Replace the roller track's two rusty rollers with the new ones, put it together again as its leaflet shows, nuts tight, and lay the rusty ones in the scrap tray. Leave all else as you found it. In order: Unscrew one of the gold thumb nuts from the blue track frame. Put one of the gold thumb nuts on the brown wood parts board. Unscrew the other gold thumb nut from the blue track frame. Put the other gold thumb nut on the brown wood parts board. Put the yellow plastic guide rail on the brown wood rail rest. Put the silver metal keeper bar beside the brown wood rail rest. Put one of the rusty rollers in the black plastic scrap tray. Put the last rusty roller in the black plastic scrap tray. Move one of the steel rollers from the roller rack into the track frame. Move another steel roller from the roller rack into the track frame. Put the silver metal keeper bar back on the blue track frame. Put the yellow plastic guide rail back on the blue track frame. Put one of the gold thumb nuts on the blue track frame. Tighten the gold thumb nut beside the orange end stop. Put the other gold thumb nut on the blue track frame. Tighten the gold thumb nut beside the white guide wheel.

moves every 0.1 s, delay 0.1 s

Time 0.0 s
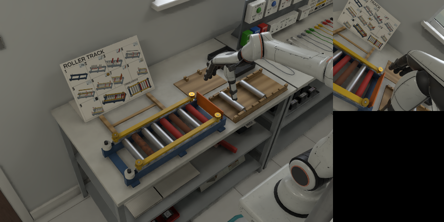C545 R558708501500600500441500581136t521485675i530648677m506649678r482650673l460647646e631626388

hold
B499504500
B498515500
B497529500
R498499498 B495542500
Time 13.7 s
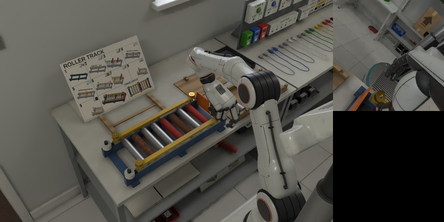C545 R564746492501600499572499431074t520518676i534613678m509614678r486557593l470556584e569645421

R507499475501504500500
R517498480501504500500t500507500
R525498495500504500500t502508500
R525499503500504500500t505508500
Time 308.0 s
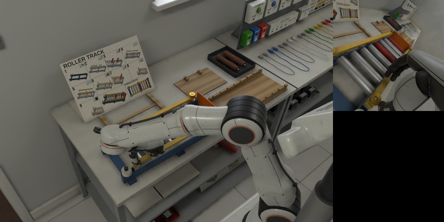C545 R480745439504600505563493577070t516522676i534613678m509613678r486557594l469555585e549635380

R486500517t505496500
R496499522t507500500
R508499523t508504501
R518499516t506509500
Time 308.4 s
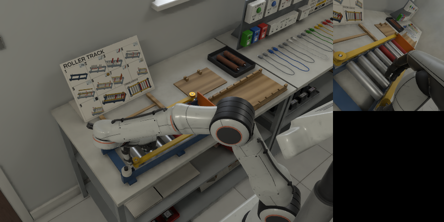C545 R475745445504600505563494578082t520510676i534613678m509613678r486557594l469555585e544638383

R525499506t501512500
R524499493t496512500
R520499482t489509500
R510498476t486502500
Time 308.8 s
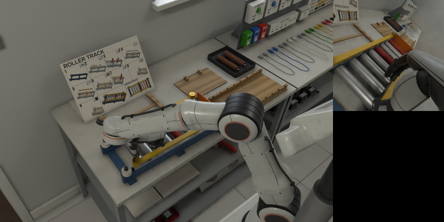C545 R483745447503600505564494577065t531526677i534613678m509613678r486557594l469555585e549636383

R496499476t489495500
R485500484t494492500
R479500495t497493500
R482499503t501493500
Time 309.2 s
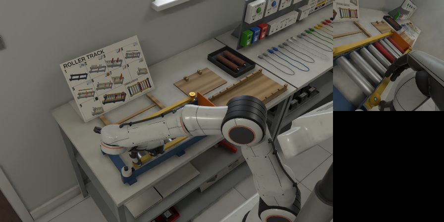C545 R480745439504600506563493577068t515524676i534613678m509613678r486557594l469555585e550635380

R491499503t504496500
Rt507499500
Rt507501501
Rt506502501
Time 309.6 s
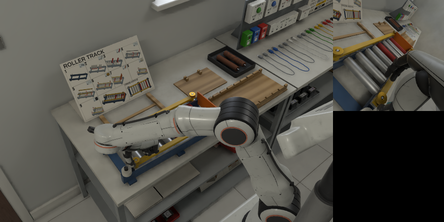C545 R476745439504600505563493577075t518516676i534613678m509613678r486557594l469555585e546637381

R499499506t504503500
R495500515t503504500
R499501521t502505500
R508501522t502508500
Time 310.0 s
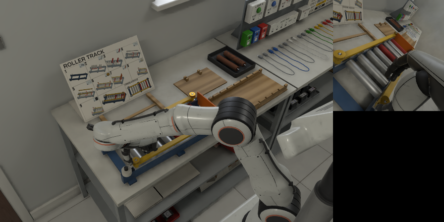C545 R475745443504600505563494577077t522514677i534613678m509613678r486557594l469555585e544638382

R517500515t500509500
R524500505t497509500
R523499493
R518499482t492502499
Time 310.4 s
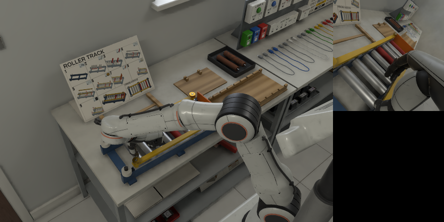C545 R481745448504600505563494577067t527524677i534613678m509613678r486557594l469555585e547636384

R507500477t493498499
R494500476t494494500
R484500483t496490501
R477499494t500488501
